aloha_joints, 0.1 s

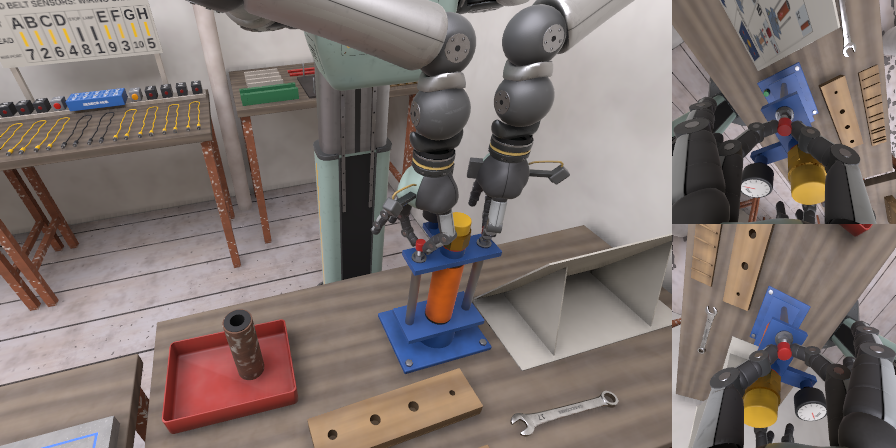R joints 107 18 -113 107 -68 10 -33, 476 -57 293, 0 1 -100, -86 -51 0, 9, tips 0 -14 144, 23 81 144, 0 13 146, -23 80 145. L joints 107 20 -114 109 -68 9 -32, 473 73 292, 0 0 -100, 87 -49 0, 9, tips 0 15 144, 23 -81 144, 0 -12 145, -23 -81 144. Torso joints 850. Base. Camera 922 -317 734, -76 19 -62, 26 97 -3
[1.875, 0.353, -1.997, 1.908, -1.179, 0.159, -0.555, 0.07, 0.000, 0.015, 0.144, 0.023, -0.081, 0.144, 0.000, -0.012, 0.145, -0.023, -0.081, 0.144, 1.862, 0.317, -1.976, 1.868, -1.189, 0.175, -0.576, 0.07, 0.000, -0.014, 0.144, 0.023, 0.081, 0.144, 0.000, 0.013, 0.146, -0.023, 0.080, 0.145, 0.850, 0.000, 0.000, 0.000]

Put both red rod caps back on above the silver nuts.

[1.873, 0.355, -1.999, 1.909, -1.177, 0.156, -0.557, 0.00, 0.000, -0.005, 0.134, 0.023, -0.081, 0.144, 0.000, 0.019, 0.128, -0.023, -0.081, 0.144, 1.858, 0.318, -1.979, 1.867, -1.186, 0.169, -0.579, 0.00, 0.000, 0.006, 0.134, 0.023, 0.081, 0.144, 0.000, -0.019, 0.127, -0.023, 0.080, 0.145, 0.850, 0.000, 0.000, 0.000]
